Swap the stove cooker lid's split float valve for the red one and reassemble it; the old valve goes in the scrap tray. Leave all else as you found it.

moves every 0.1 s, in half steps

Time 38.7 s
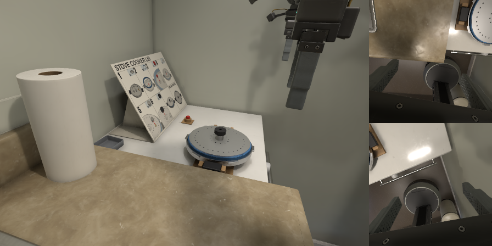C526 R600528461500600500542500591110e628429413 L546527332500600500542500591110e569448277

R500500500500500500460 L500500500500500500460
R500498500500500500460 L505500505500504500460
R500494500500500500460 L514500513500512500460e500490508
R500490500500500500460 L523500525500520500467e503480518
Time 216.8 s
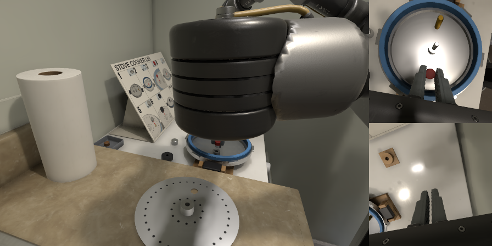C526 R537563481500600500538500593006e569465434 L530583389513590541596499472016e512514301

L500508502500500502500
hold
hold
L500500500
hold
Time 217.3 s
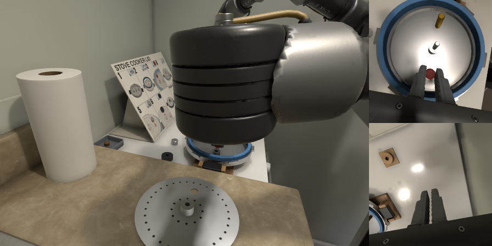C526 R537563481500600500538500593006e569465434 L530585389512590541596500471016e512514301

L500502498
hold
L500504498
L500506500
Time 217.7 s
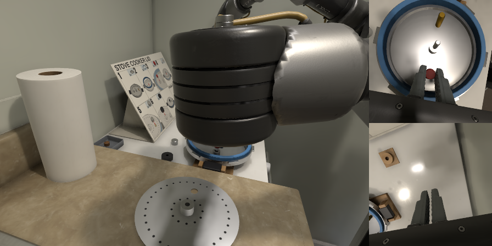C526 R537563481500600500538500593006e569465434 L530585389512590541596500472016e512515301

L500506500
L500506500
L500506500
L500506500
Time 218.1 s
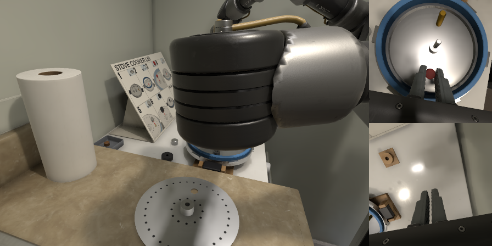C526 R537563481500600500538500593006e569465434 L530586389512590541596500471016e512516301

L500506500
L500506500
L500506500
L500506500
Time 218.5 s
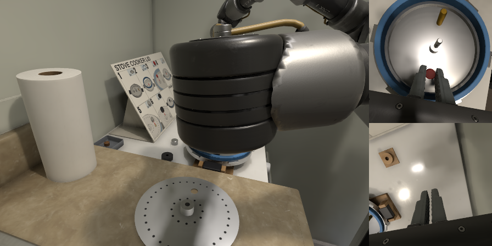C526 R537563481500600500538500593006e569465434 L530588389512590541596500472016e512516301

L500506500
L502506500
L502506500
L502506500
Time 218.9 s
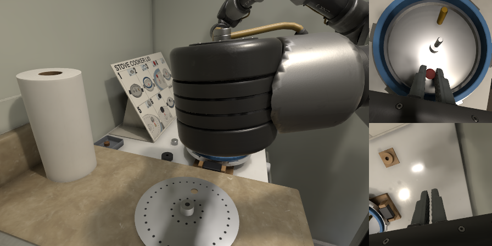C526 R537563481500600500538500593006e569465434 L530589389512590541596500472016e512517301

hold
L500500500
hold
hold
hold
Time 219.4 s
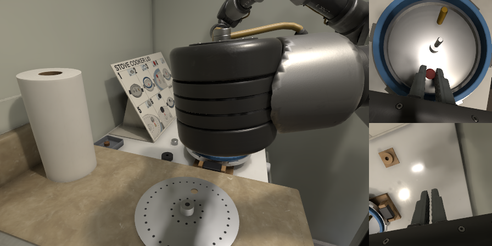C526 R537563481500600500538500593006e569465434 L530589389512590541596500472016e512517301

hold
hold
L502500500500500500522
hold
hold
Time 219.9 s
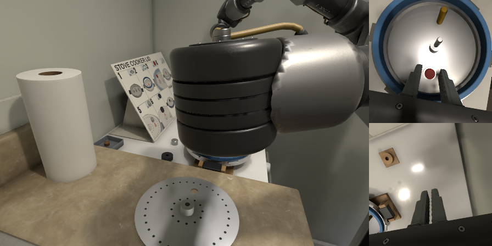C526 R537563481500600500538500593006e569465434 L530589389512590541596500472037e512517301

hold
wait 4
L500488500
L498470498
L497446495
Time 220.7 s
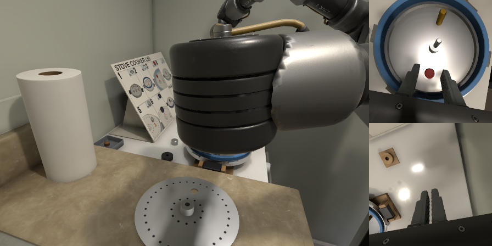C526 R537563481500600500538500593006e569465434 L530586389512590541596500471038e512516301

L495426489498500500500
L489430470494502501500
L479452441488502503500
L472476418482502504500
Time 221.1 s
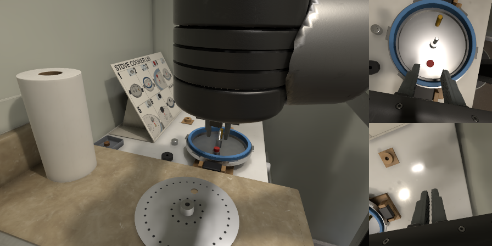C526 R537563481500600500538500593006e569465434 L528574383511592538596500471038e512506297

L469490408481504506500e512460452
Re500500500 L469496407481504506500e514450452
L467496407481504506500e516450451
L465494407481504506500e517444455
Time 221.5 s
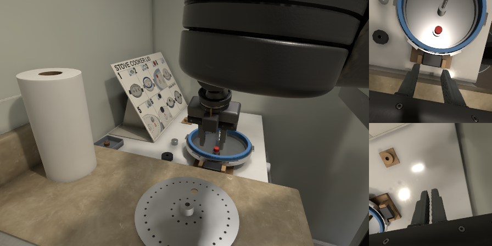C526 R537563481500600500538500593006e569465434 L521572365508596526595501469038e515497287

L469500405480502504500e520448459
L465496405481502506500e522448460
L467498407481502506500e521456467
L465498405481504506500e522460469
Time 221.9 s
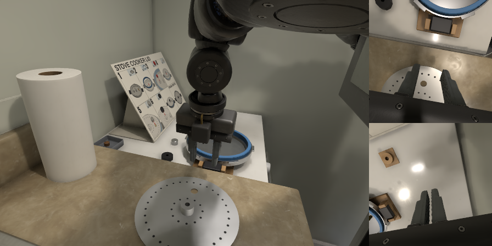C526 R537563481500600500538500593006e569465434 L515572347504599514594500467038e519488279

L465496407481504506500e521460473
L468502413483502506500e519472473
L473514424487502505500
L481524441490502502500
